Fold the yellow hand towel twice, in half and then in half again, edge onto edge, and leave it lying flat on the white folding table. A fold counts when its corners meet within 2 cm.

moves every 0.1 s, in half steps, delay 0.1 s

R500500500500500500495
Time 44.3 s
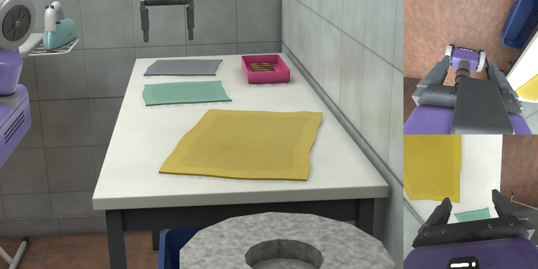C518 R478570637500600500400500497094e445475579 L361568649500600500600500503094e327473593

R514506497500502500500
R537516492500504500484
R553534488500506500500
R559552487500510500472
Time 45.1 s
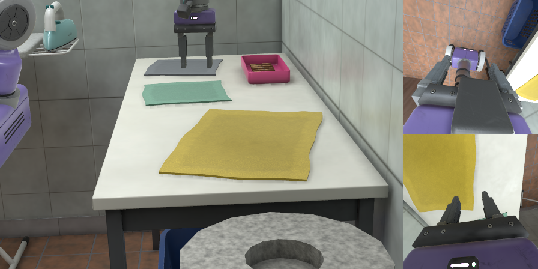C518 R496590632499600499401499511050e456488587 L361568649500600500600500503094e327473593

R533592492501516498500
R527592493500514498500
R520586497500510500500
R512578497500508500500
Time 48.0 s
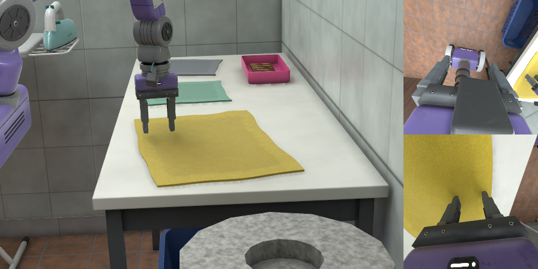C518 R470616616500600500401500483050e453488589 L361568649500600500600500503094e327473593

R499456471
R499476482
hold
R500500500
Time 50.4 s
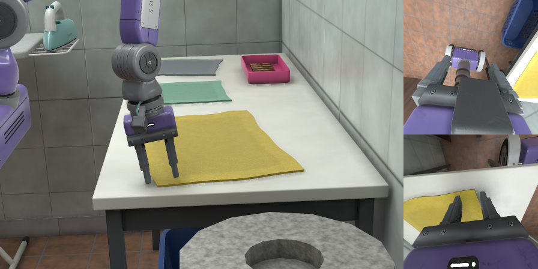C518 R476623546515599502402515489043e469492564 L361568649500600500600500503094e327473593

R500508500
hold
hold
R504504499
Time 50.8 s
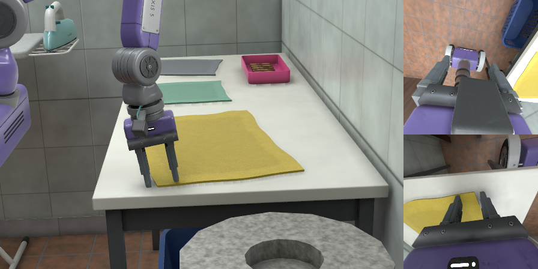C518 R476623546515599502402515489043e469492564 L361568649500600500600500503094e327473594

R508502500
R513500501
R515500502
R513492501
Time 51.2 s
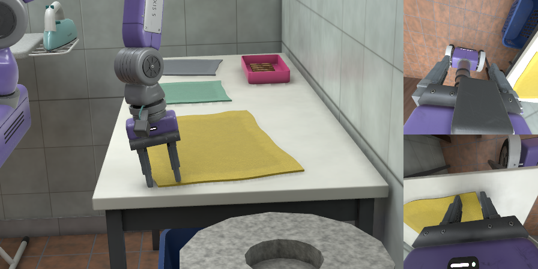C518 R478623546515599502402515489043e469492564 L361568649500600500600500503094e327473593

R511486501
R511484501
R513484503
R515488502
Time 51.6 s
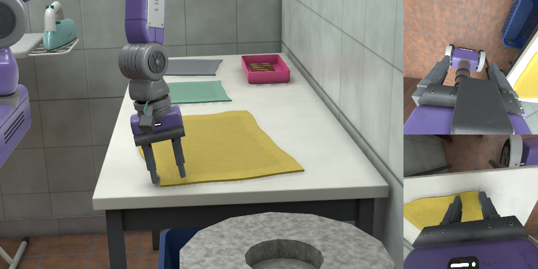C518 R480620546515599502402515489043e466488561 L361568649500600500600500503094e327473593

R513494501500500500487
R504502501
R496510499500500498473
R487516499
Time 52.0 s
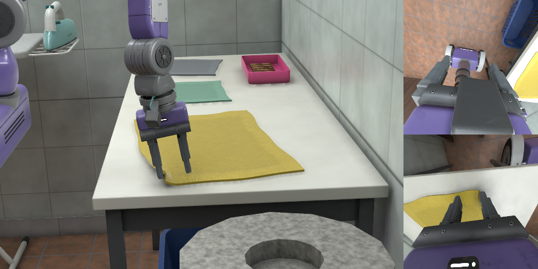C518 R482620547515599502402515489035e467489561 L361568649500600500600500503094e327473593

R485516500
R489510499
hold
hold
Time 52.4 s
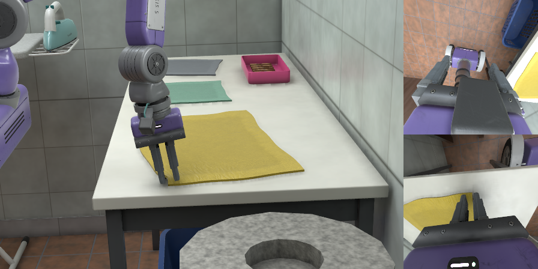C518 R479622546516599502402516489016e468492564 L361568649500600500600500503094e327473593

R500500500500500502484
hold
hold
R500500500
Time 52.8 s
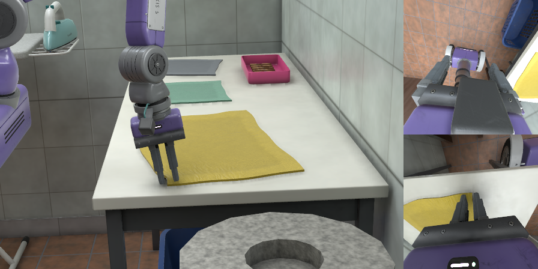C518 R479622546515599502402515489008e468491563 L361568649500600500600500503094e327473593

hold
hold
hold
hold
R500488506500496506500
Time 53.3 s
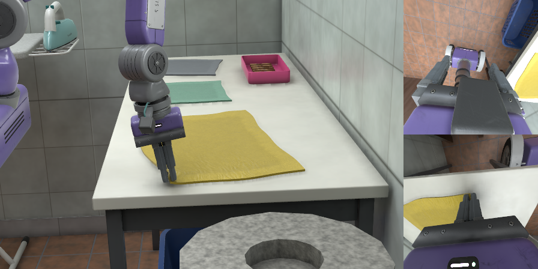C518 R480621546516599502402516489005e468491563 L361568649500600500600500503094e327473594

R501472512499494511500
R502472510498496509500
R503478505500498506500
R505484505499498504500
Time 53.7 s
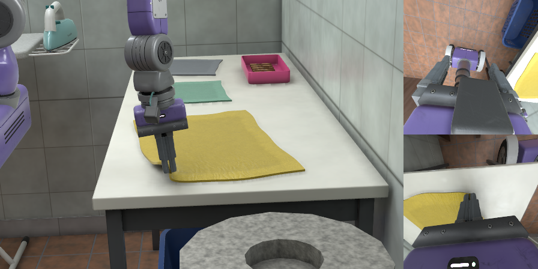C518 R480616548510600502401510486003e463484554 L361568649500600500600500503094e327473593

R507488502497498503500e489490451
R505488505499498504500e488490437
R505482505501498504500e485490442
R504482507501496504500e485490458
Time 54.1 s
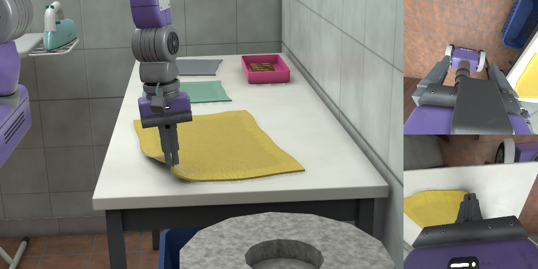C518 R481613549507600501401507485003e460481543 L361568649500600500600500503094e327473593

R504482507499496504500e488494470
R512468515500498506500e482486478
R528444530500496508500e471476493
R544432542e470472518
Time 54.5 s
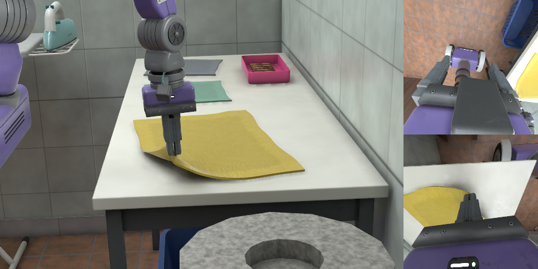C518 R484606551503600500402503483003e455478539 L361568649500600500600500503094e327473594

R554436550501496498500e474474536
R569450552503498489500e489486536
R581466549504500483500e504500530
R589486541505500480500e521514517
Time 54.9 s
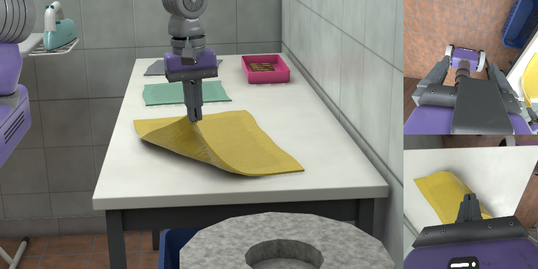C518 R498594562507600501402508481003e453474546 L361568649500600500600500503094e327473593

R595506531505500478500
R595524515503500479500
R590540497503500481500
R577548480504500483500
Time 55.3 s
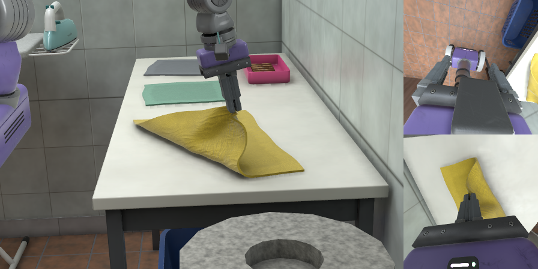C518 R518596568522597504404522481003e462483547 L361568649500600500600500503094e327473594

R561548466503500487500
R543542460502500491500
R529536460
R517522471
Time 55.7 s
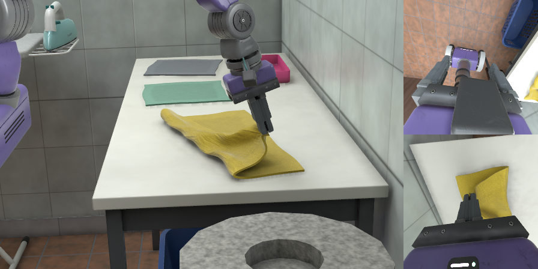C518 R530606560529595506406530482003e469492542 L361568649500600500600500503094e327473594

R507508488500500498500
hold
R498500500500500498500
hold
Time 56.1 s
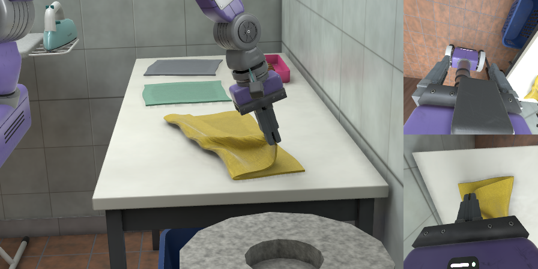C518 R532608558530595506407531482003e470493542 L361568649500600500600500503094e327473594

hold
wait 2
R502502500
R511512501
R522524505
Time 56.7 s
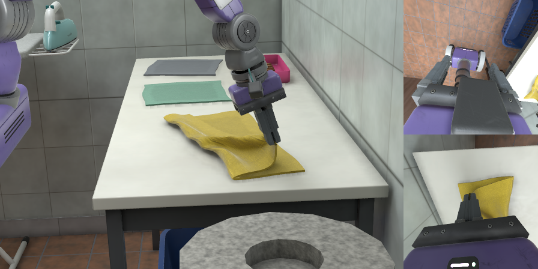C518 R532609558530595506407531482003e471494542 L361568649500600500600500503094e327473594

R529532507500498500500
R529536507
R524530506501498498500
R519524503
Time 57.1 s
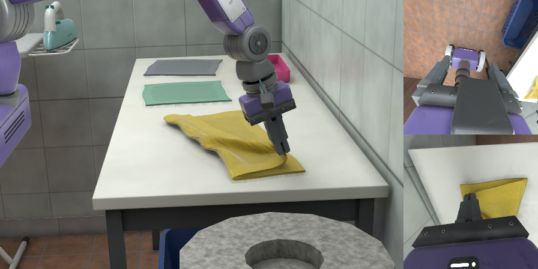C518 R538616559530595506407530481003e476502542 L361568649500600500600500503094e327473594

R511512501
hold
hold
R500500500
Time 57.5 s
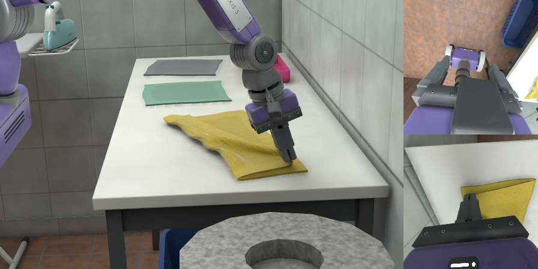C518 R539618559531595507407531480003e477504542 L361568649500600500600500503094e327473594

R500500500500500500513
hold
hold
hold
hold
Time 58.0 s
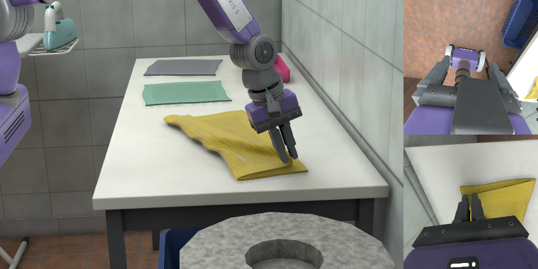C518 R540618559530595507407531480016e477504542 L361568649500600500600500503094e327473594

hold
R502500500500500500516
R506494500
R509486502500500500506
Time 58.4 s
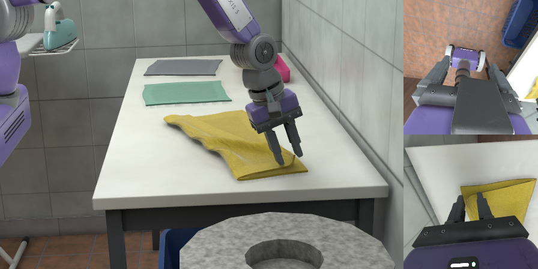C518 R540617559531595507407531480032e477504542 L361568649500600500600500503094e327473594

R505470503
R499458504
R488450518499498502500
R477450537498496507506
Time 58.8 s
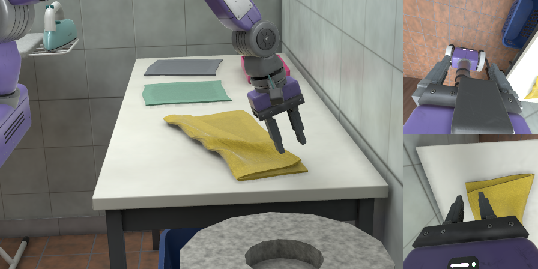C518 R540609561530595506407531480036e474498542 L361568649500600500600500503094e327473594

R464456561496494509500
R454468578497494511505
R450476585497492511500
R450482585495492514506
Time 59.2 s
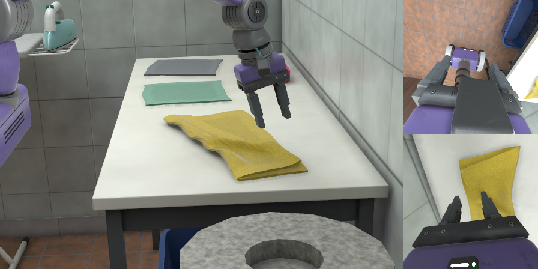C518 R530601577522597505406523474047e470491550 L361568649500600500600500503094e327473594

R448486586493490514500
R448492586493490514506e500504533
R448494586496490516500
R448496586496490516506
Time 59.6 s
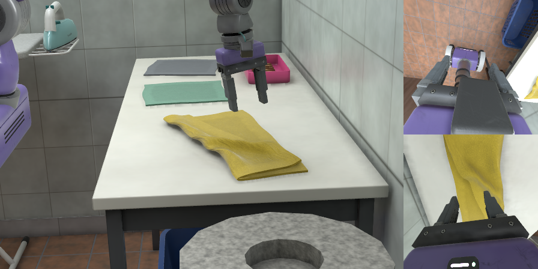C518 R519599596511599502406511466059e469492558 L361568649500600500600500503094e327473593

R446498588494490516500
R446500588494490516500
R446502588496490516500
R448504586495490514500
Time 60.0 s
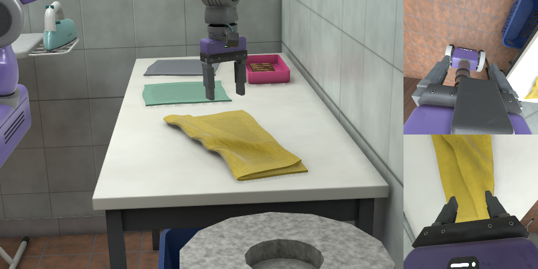C518 R507599616499600498409499459065e471496568 L361568649500600500600500503094e327473593

R448508586495492514500
R448512586497492511500
R450518585496492509500
R453522580496494509500
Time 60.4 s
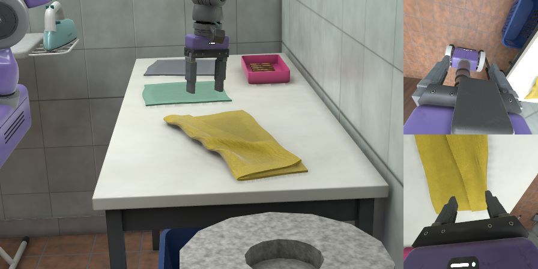C518 R495601635491599494412489453065e471505581 L361568649500600500600500503094e327473593

R458526571
R466530558500498502500
R478534541e499538529
R488534524
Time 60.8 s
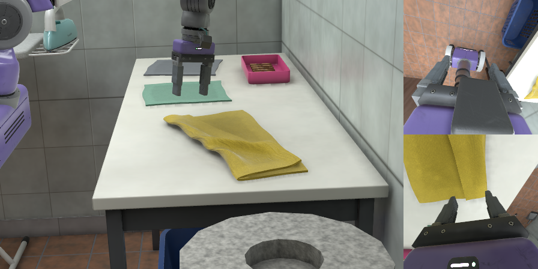C518 R488608648488599493413486452065e470514591 L361568649500600500600500503094e327473593

R496522509
hold
R500500500
hold
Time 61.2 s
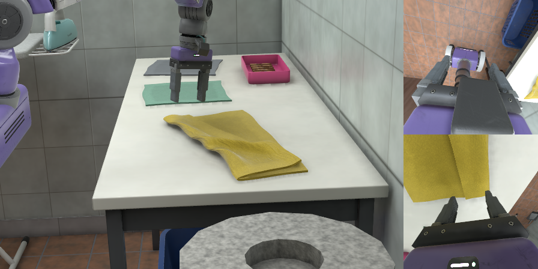C518 R487610649488599493413486452065e470516592 L361568649500600500600500503094e327473594

R498502500500500500520
R488516495
R477530490500500500523
R479536489
R483536492
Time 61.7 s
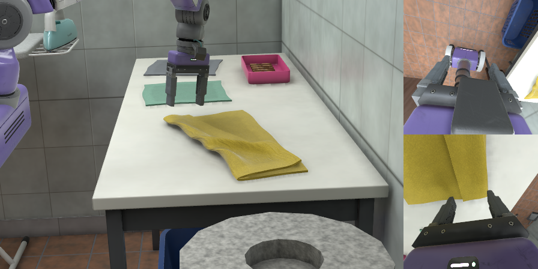C518 R484615648488599493413486452087e470517592 L361568649500600500600500503094e327473594

R490530494
R495518497
R495508497
R493502498
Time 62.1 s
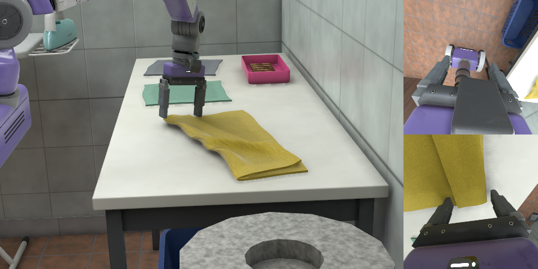C518 R482620647488599493413486452088e470519592 L361568649500600500600500503094e327473594

R493500496
R491498496
R492492494
R493484496
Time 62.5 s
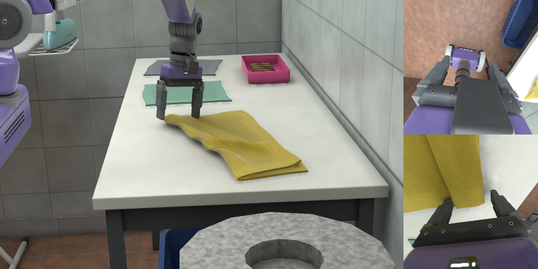C518 R480620646488599493413486452088e470517592 L361568649500600500600500503094e327473594

R490482494
R488484495
R493492496
R498498499
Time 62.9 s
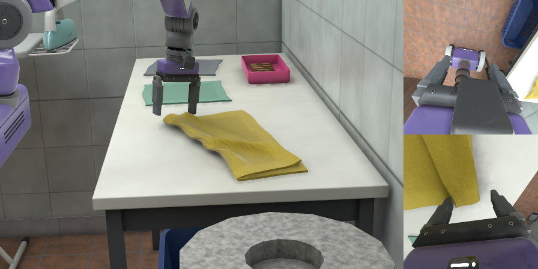C518 R478617644488599493413486452088e470513591 L361568649500600500600500503094e327473594

hold
hold
R502500501500498500484
R505498503500498500460
R512500507500500500460
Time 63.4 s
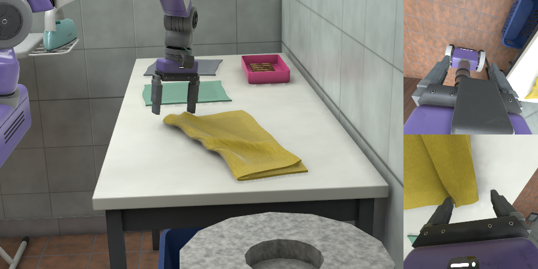C518 R478617645488599493414486451088e470514591 L361568649500600500600500503094e327473594

R517504510500500500460
R517510510500500500460
R515512509500500500460
R514514507500500500468
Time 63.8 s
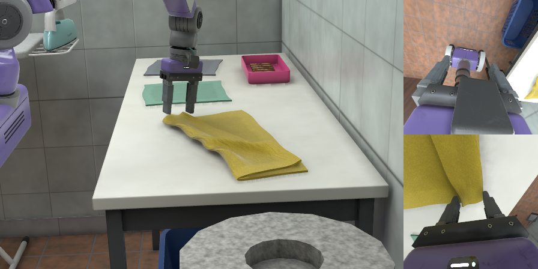C518 R482618647488599493414486451039e470517592 L361568649500600500600500503094e327473594

R512514507
R507510504
hold
hold
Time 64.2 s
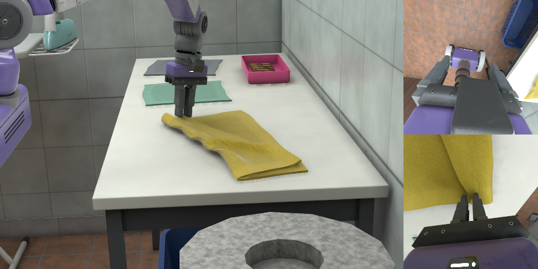C518 R484620648488599493414486451014e470520593 L361568649500600500600500503094e327473594

R500498500500500500493
R500500502500500500493
R500500502500500500495
hold
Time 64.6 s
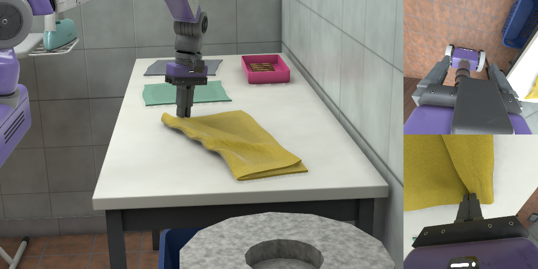C518 R484620648488599493414486451000e470520593 L361568649500600500600500503094e327473594

hold
hold
hold
R500490500500500500513
R502478500502500500540
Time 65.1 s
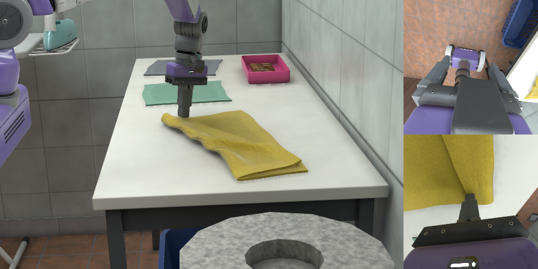C518 R484620648488599493414486451000e470520593 L361568649500600500600500503094e327473594

R507472502504500493540
R510474506505500488540
R508482506504500493526
hold
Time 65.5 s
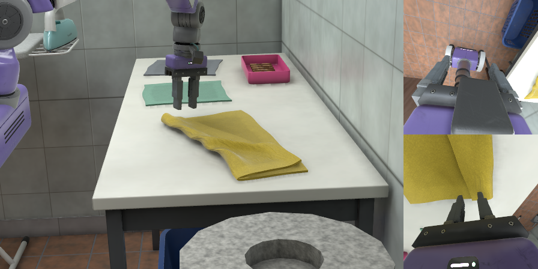C518 R485614649494600496413493451043e469514592 L361568649500600500600500503094e327473594

hold
hold
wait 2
R486512495501492498505
R475522492501484496500
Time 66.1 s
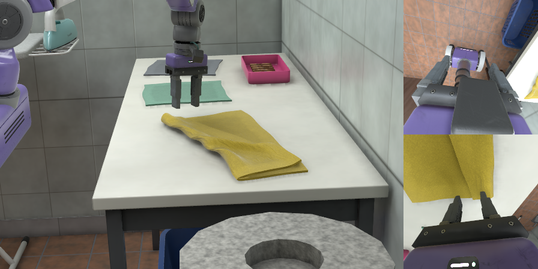C518 R485614649494600497413493450043e469514592 L361568649500600500600500503094e327473594

R480526495501488498500
R494526500
R500524498
R500518500
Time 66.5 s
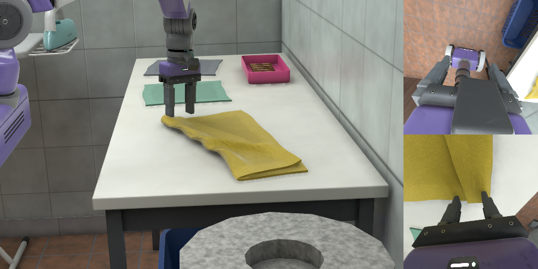C518 R482620648495600497417495444048e469515593 L361568649500600500600500503094e327473594

R500510500
hold
hold
R498500499500500500493
R495500497500500500486
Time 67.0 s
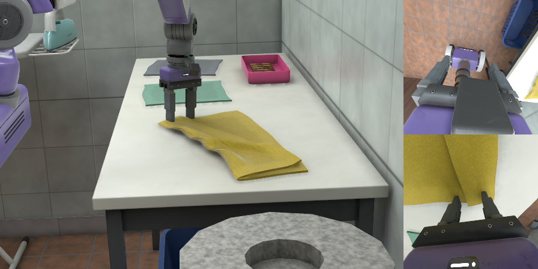C518 R482622648495600497417495445048e469516593 L361568649500600500600500503094e327473594

R493502496498500500500
R495502495500500500482e503500495
R495500497506500490500e498482492
R497496497513500480494
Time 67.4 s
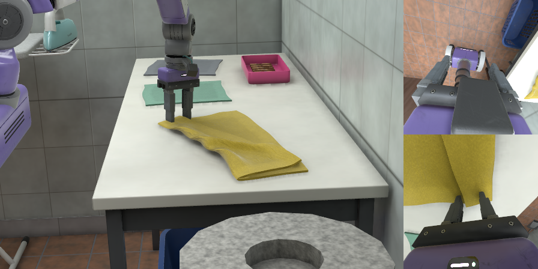C518 R481622647496600497417496445031e469514592 L361568649500600500600500503094e327473594

R497494497516500475500
R495496497515500478494
R495498497511500485500
R495498497506500492493
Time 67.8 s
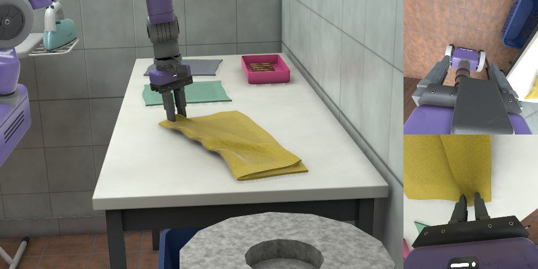C518 R480621646513599509418515445020e464505593 L361568649500600500600500503094e327473594

R493500498500500500500
R493502496497500505493
R492504494497500505493
R493504496
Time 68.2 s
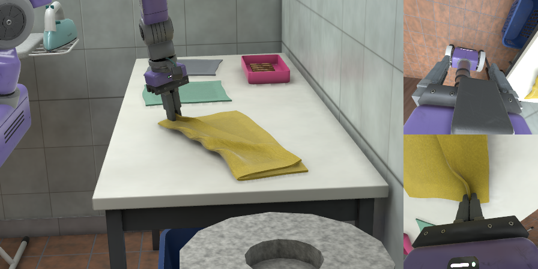C518 R478621645513599509418516445004e464505593 L361568649500600500600500503094e327473594

R495502497
hold
hold
hold
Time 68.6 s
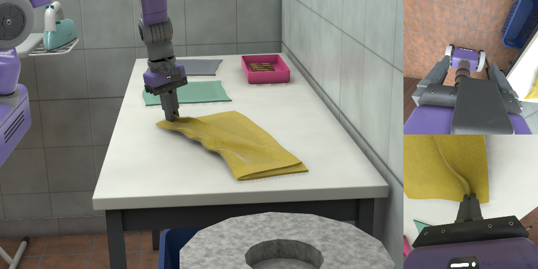C518 R477621645512599509418515445004e464505593 L361568649500600500600500503094e327473594

hold
R503482497500504498500
R509458494501508498500
R513440493501512496500
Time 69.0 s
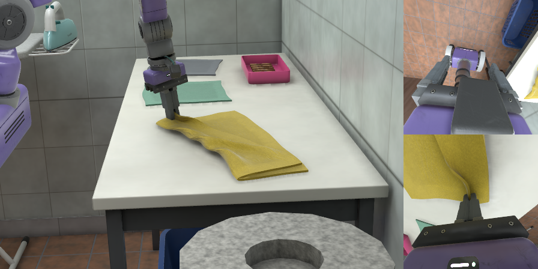C518 R478617644514599509416516448004e463501592 L361568649500600500600500503094e327473594

R516428490501514496500
R525418494503516495500
R536414497503520495500
R550430516502520493500
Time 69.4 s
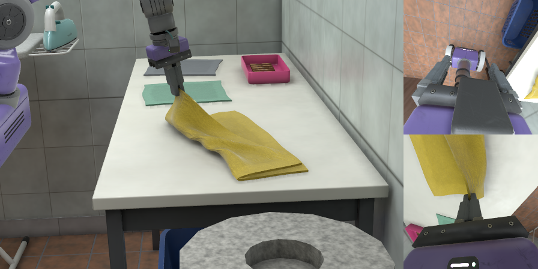C518 R484599643519598508411520459004e459490585 L361568649500600500600500503094e327473594

R560454534502518493500
R557496545503518495500
R545532548503516495500
R533544541501510496500
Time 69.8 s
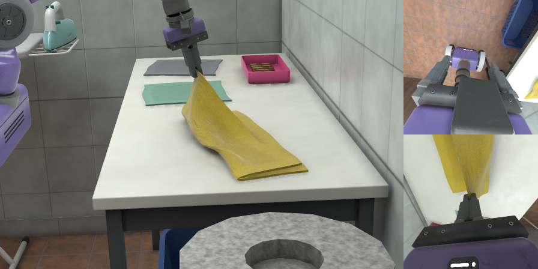C518 R496597651524597507407525472004e461496590 L361568649500600500600500503094e327473594

R523538531
R513522517
R503508505
hold
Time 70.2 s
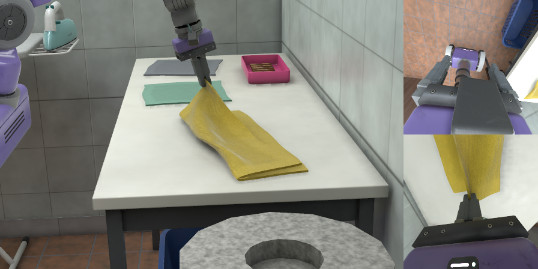C518 R499602656525597507407526473004e462503594 L361568649500600500600500503094e327473594

hold
hold
hold
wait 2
R511506512
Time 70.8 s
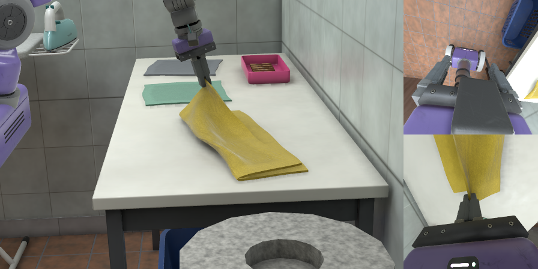C518 R499602656525597507407526473004e462503594 L361568649500600500600500503094e327473594

R525514525500502498500
R535524530501504498500
R539530529
R539534523500502498500
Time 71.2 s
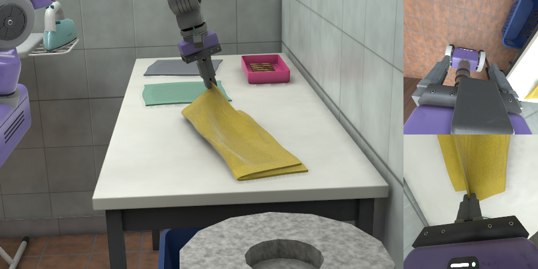C518 R505606661526596507407527475004e464512599 L361568649500600500600500503094e327473594

R536534518500502498500
R528530511502502500500
R520524505502502500500
R511514501
